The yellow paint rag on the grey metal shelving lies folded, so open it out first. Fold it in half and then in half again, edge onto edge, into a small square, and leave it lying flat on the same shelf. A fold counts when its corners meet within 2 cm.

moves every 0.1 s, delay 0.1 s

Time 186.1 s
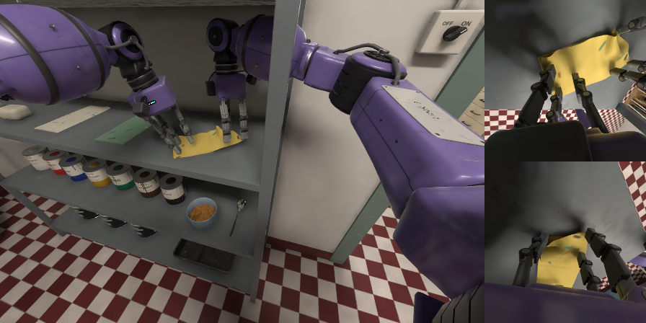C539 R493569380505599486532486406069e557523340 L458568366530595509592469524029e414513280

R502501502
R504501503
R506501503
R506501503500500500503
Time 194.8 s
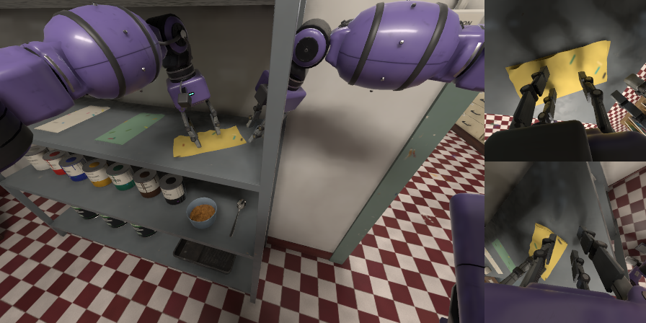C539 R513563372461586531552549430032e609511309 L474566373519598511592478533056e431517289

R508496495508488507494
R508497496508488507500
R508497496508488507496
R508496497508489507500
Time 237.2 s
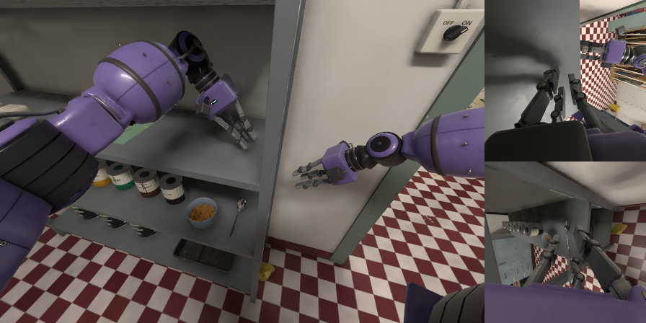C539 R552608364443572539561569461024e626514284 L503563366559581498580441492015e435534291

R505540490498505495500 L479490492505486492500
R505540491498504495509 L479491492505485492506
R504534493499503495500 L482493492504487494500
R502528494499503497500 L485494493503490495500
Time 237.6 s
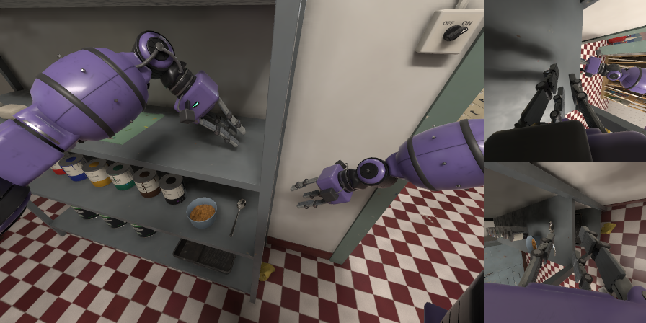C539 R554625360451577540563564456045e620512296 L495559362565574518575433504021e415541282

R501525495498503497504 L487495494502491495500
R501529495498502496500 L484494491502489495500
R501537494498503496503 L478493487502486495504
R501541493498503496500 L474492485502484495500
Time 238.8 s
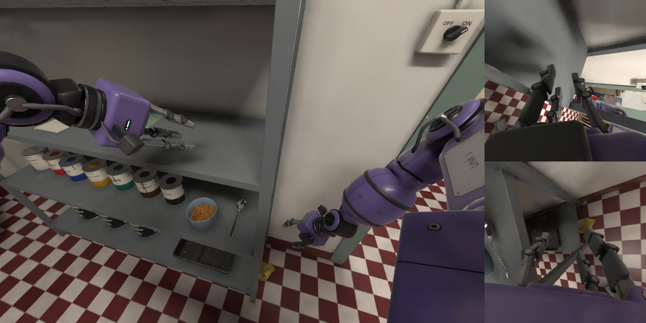C539 R553675351469587539565549442068e600542323 L463549343550556566542418539034e380545243

R499540492498503495500 L463492477501487495504
R500536493498503496500 L461493475501488495500e483489452
R499529495499502497500 L461493474501488495500
R500518497499502498500 L466493477501490496500
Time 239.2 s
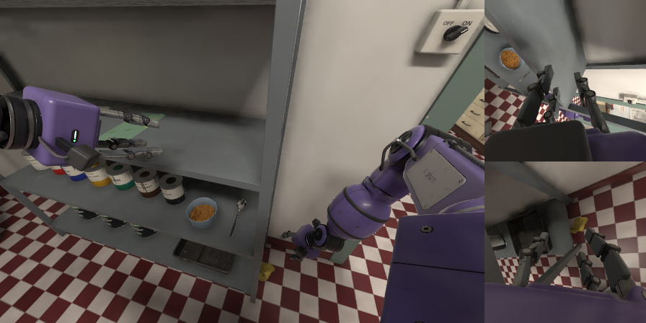C539 R553691348475589538565544438068e592555326 L446546332540551576527414544038e372540222

R500507498499501499503 L473495483500492497500
L484497490500495498500
L494499496
hold
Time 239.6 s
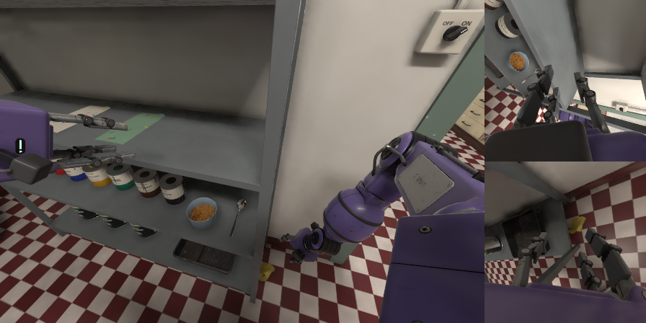C539 R552693347476590537565543437071e591556326 L438544327535549579520413545038e370537211

hold
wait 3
R501502500 L500503500
R501507500e501507500 L500507500e499505501
R500512499e500512501 L500512500e499510502
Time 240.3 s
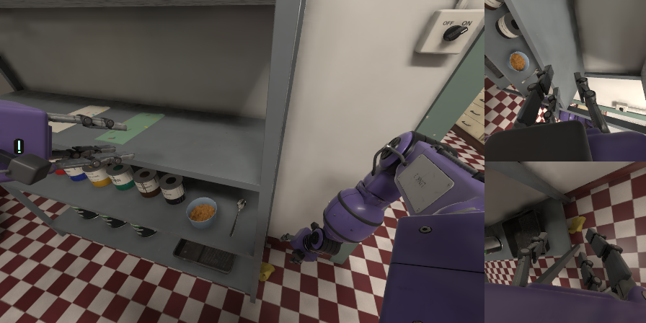C539 R553693347476590537565543437071e591557326 L438545327535550579521413545038e370538211

R500515499e500515502 L499516501499500500500e498515502
R500518501e500518502 L499518501e498518502
R500523499e499522502 L500523500e498521501
R500524500500500499500e498524502 L500525500e498521500
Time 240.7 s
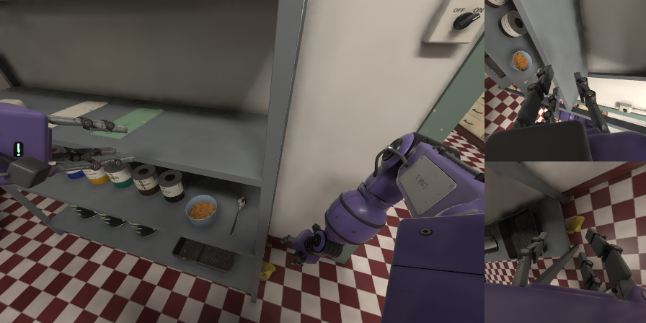C539 R554694345476590537565543437071e591558325 L439545325535550579521414546038e370538210

R500522500e499521502 L500522501e498520501
R500518500500500500500e500518503 L500518501e498518502
R501519500e500519503 L500519500e497519502
R500520500e500521503 L500521500e497521502
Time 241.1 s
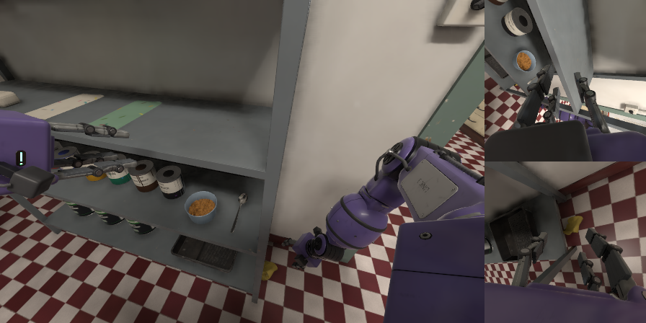C539 R555695343477590537566542437071e592559324 L440546323535550579521414546038e371538209

R500519500e501519503 L500520501e497520502
R500518500e501518503 L500518500e497519503
R500520499e500520504 L500519500e497520502
R500520499e500520504 L500520500e497521503
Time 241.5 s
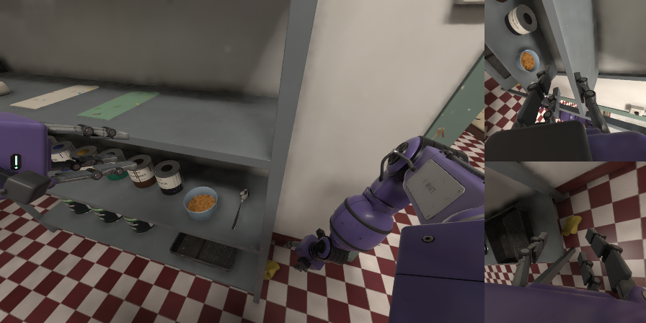C539 R557694340477590537566542437071e594558323 L442546321535550579521414546038e371538207

R500521500e501521504 L500521501e497522503
R500520501e501521504 L500520500e497521503
R499521501e501521504 L500521500e497522503
R499520501e501520504 L499520500e497521503
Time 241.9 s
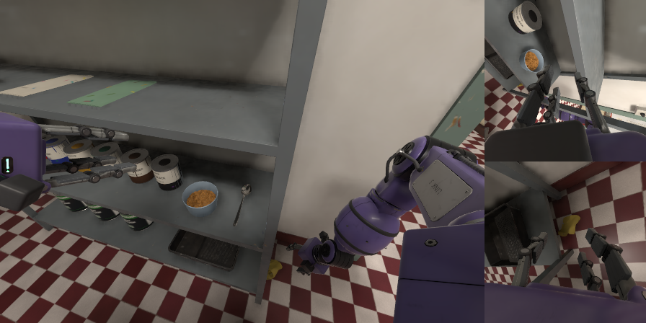C539 R558692337477590537566542437071e596557321 L444544318535550579521414546038e371537205

R500521500e501521504 L500521500e497522503
R501519500e501520504 L500520500e497521504
R500520500e501520504 L500519500e497521504
R500521500e500521504 L500520500e497521503
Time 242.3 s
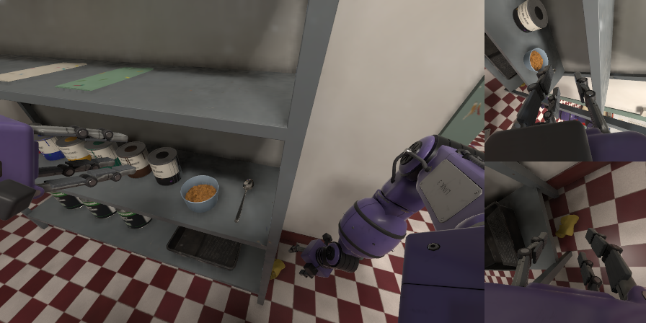C539 R560690334477590537565542437071e598555320 L445543314535550579521414546038e371535203

R500519500e500520504 L500519500e497519503
R500518501e501519504 L500518500e497519503
R500520501e500520504 L501519500e497520503
R499519500e500520503 L501519500e497519503
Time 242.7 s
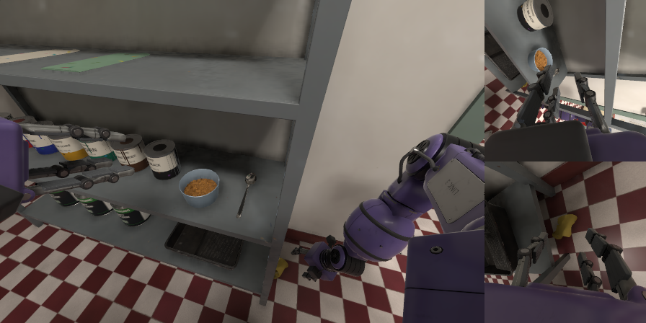C539 R562689331477590537566542437071e599554319 L447541311535550579521414546038e372534202

R499518501e500519503 L500518500e497518501
R500518501e499519503 L500518499e497517501
R500517500e499518503 L500517500e498516501
R500516500e499517503 L501516500e498514501
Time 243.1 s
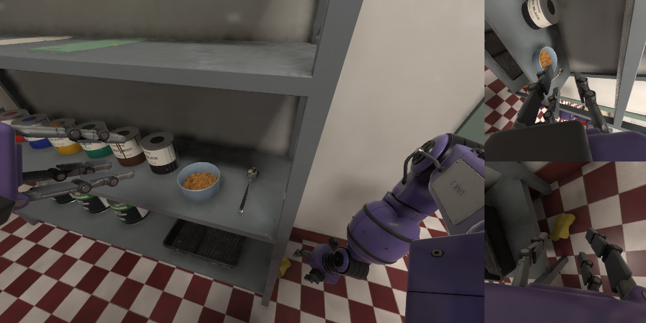C539 R563689328477590537566542437071e601553317 L448540308535550579521414546038e372532200

R500517500e499518502 L501517499e498514500
R500517500e499517502 L500516499e498513499
R500514500e499514502 L500513500e499511499
R500509500e499510501 L500509500e499508500
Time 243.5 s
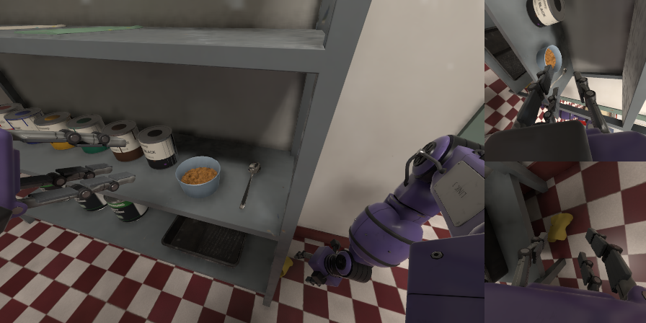C539 R564689327477590537566542437071e601554317 L449540307535550579521414546038e372531198

R500505500 L500506500
hold
R500501500
L500501500
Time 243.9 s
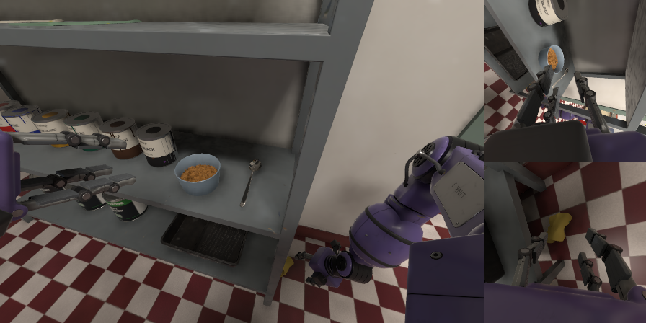C539 R564690327477590537565542437071e601553317 L450541307535550579521414546038e372531198

hold
hold
R496511503500500501500
R492522507499500501503
R490529508498500501500
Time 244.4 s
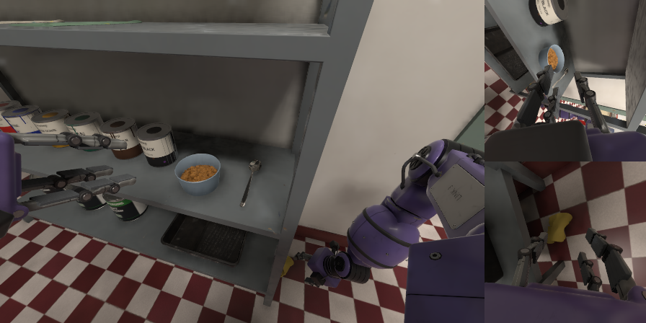C539 R562694329476590536565543437071e599558317 L450541307535550579521414546038e372531198

R490531509498499501504
R490531509498499501500 L500500500501500500500
R490529510498500500505 L500500500
R492524508499500500500
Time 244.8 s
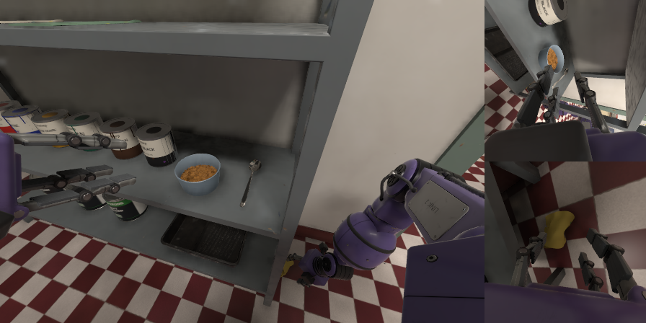C539 R558708333474591533565541436076e592570317 L450541307535550579521413545038e372531198

R493519506499500500500
R495515504
R495513504
R496512504
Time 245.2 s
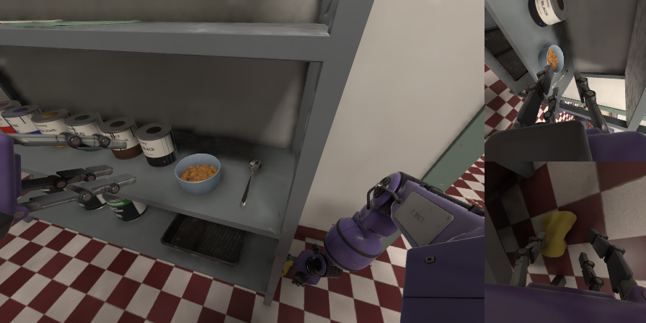C539 R555715335474591532565541436076e588576315 L450541307535550579521413545038e372531198

R496512504
R496512504
R496511504500500500488
R498506502
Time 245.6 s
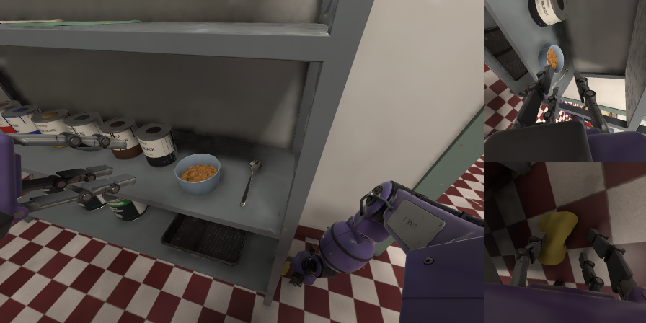C539 R553721337474591532565541436076e586582313 L450541307535550579521413545038e372531198

R500502500500500500476
R500501500
R500502500500500500464
R500502499
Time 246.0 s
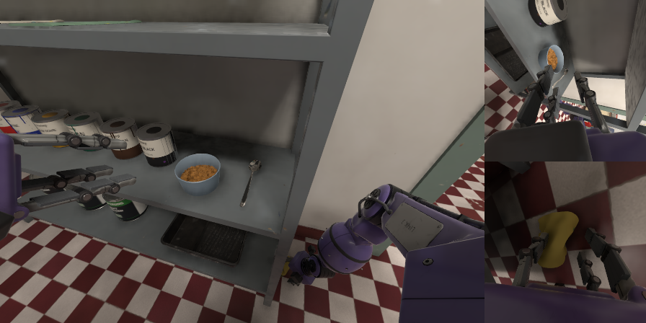C539 R553721337474591532565541436052e585582313 L450541307535550579521413545038e372531198

R500502499500500500476
R500503500
R500503500500500500490
R500503500500500500490
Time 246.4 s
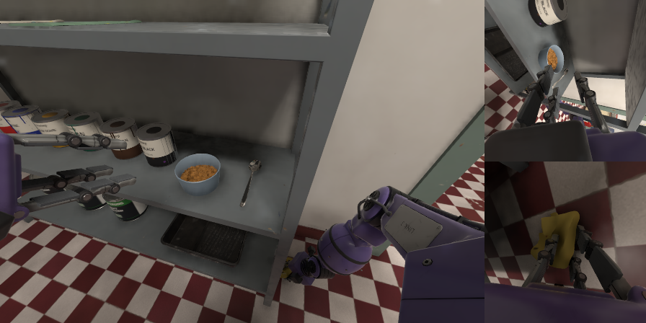C539 R553723337474591532565541436023e585584312 L450541307535550579521413545038e372531198

R499502501500500500490
R499502501500500500491
R499502501501500500493
R500502500500500500495
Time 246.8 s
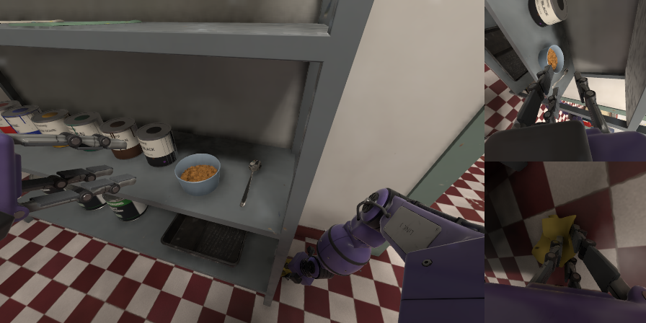C539 R553724337474591532565541436004e585585312 L450541307535550579521413545038e372531198

hold
R500501501
hold
hold
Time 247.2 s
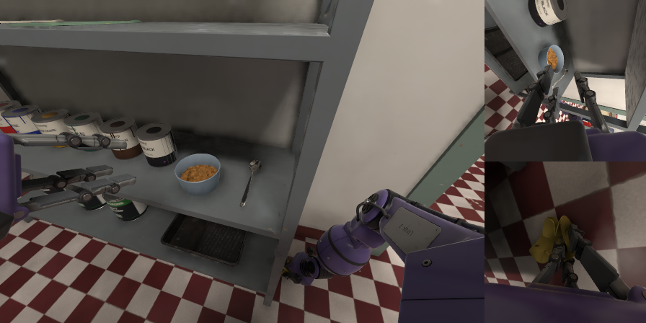C539 R553724337474591532565541436002e584585312 L450541307535550579521413545038e372531198

R499500500
hold
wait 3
R500500500
R501496499
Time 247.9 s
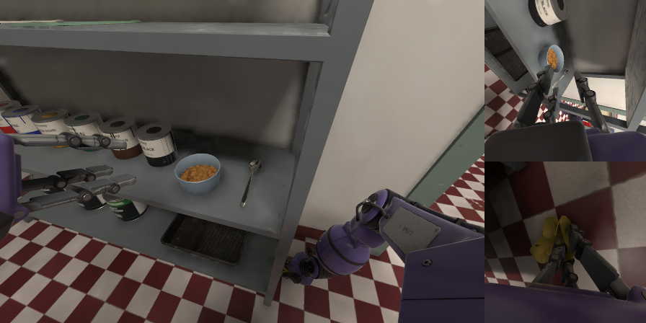C539 R552724337474591532565541436002e584585312 L450541307535550579521413545038e372531198

R503491498
R504489498
R504488498
R504487497
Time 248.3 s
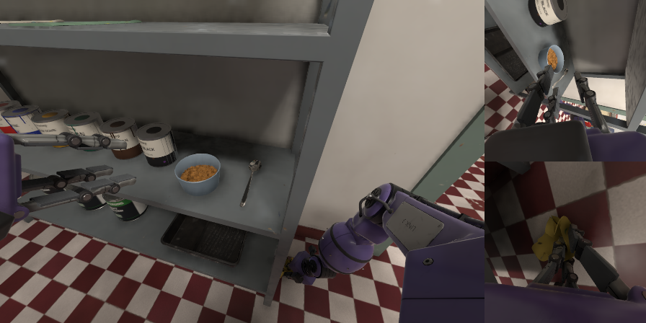C539 R554719336474591532565541436002e586580314 L450541307535550579521413545038e372531198

R505484497
R505480495
R507477494
R508476494
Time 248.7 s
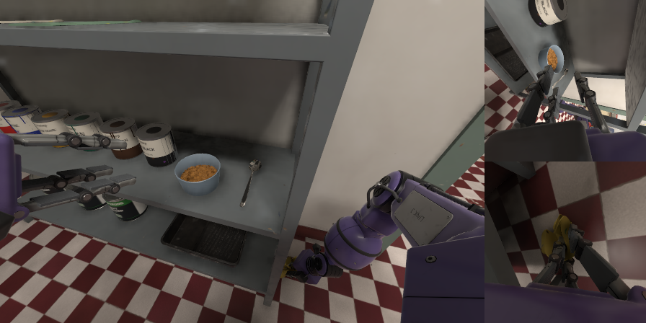C539 R557711334474591532565541436002e590572317 L450541307535550579521413545038e372531198

R508476494e517479500
R508476494e518480498
R508476494e517478498
R507476494e515478498
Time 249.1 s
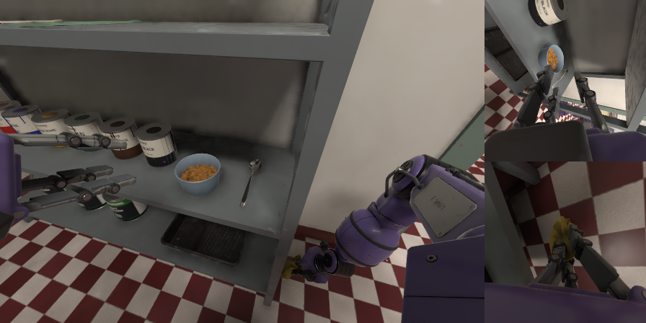C539 R560700331474591532565541436001e597562317 L450541307535550579521413545038e372531198

R508477494
R507479495
R506482496
R503490497
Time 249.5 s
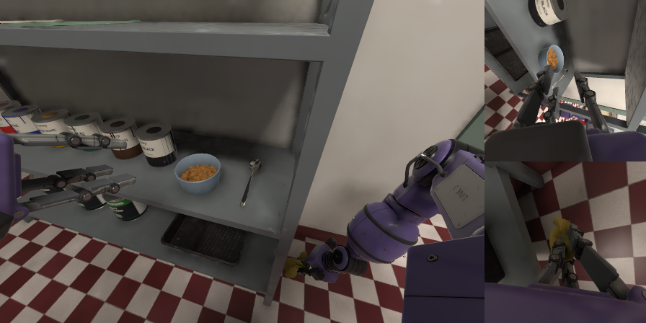C539 R563690329474591532565541436001e602553316 L450541307535550579521413545038e372531198

R501497499
hold
hold
hold
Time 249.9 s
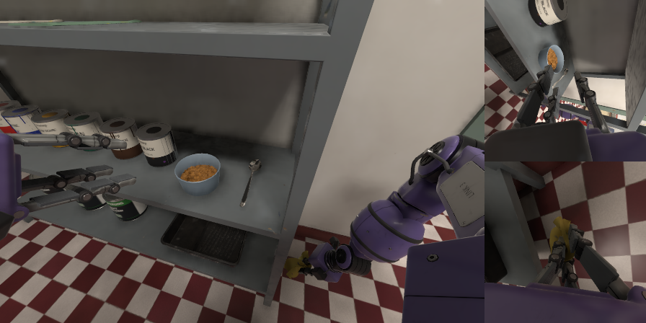C539 R563689329474591532565541436001e603552316 L450541307535550579521413545038e372531198

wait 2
R500499500 L500499500
R500496500e503497498 L500497500e500502503
R500492500e503493498 L500492500e500503504
R500488499e501489499 L500488499e501501505
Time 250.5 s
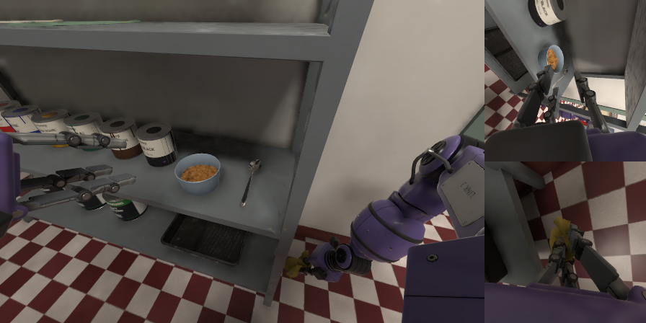C539 R563689329474591532565541436001e604551315 L450541307535550579521413545038e372532199

R499483501e501484499 L500483499e501497505
R500479501e502480498 L501479500e502494506
R500476500e502476498 L501475500e502490506
R500476500e502477498 L501475499e502487504
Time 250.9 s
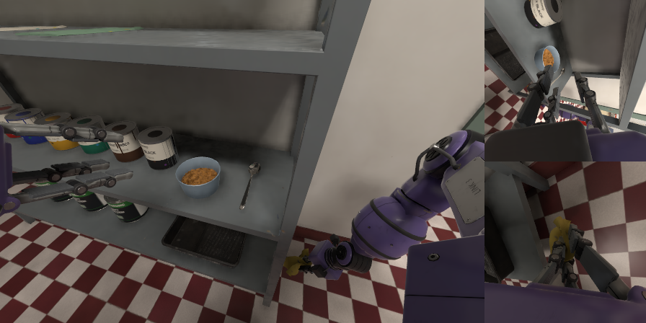C539 R563686330474591532565541436001e604548316 L449538307535550579521413545038e372535202

R500482501501500500500e501483498 L500481499e502488501
R500485501e500485498 L500485500e503489500
R499483500e500483497 L500483500e503487499
R500479501e500479497 L500480500e503484499
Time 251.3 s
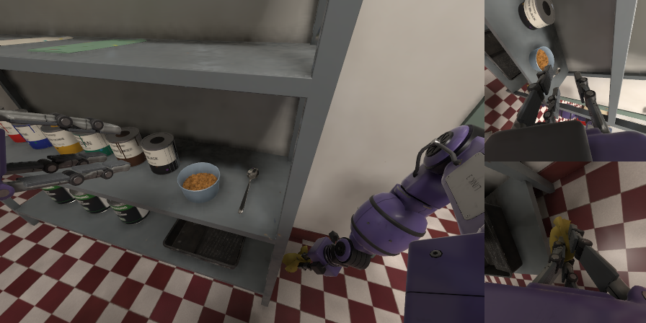C539 R561684332474591533565541436001e603548317 L448536309535550579521413545038e372537204

R500478501e500478497 L500478500e503483499
R499478501e500478497 L500478500e504483499
R499478500e499478497 L500477499e504482498
R500480500e498479497 L500479499e504481497
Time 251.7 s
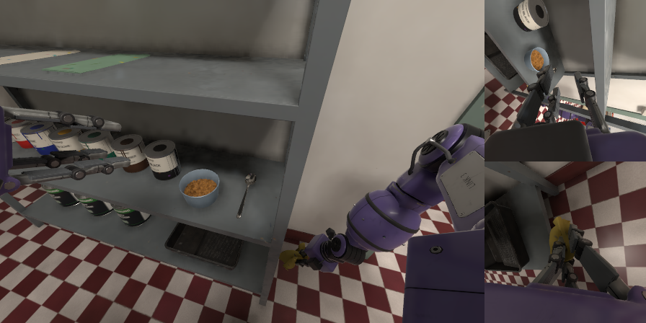C539 R560685335474591533565542436001e601547318 L447536312535550579521413545038e372538207

R500480500e498479497 L500479500e504480497
R500478500e499477497 L500478501e504480498
R500478500e498478497 L500479500e504481497
R500479500e497478498 L500480500e504480496
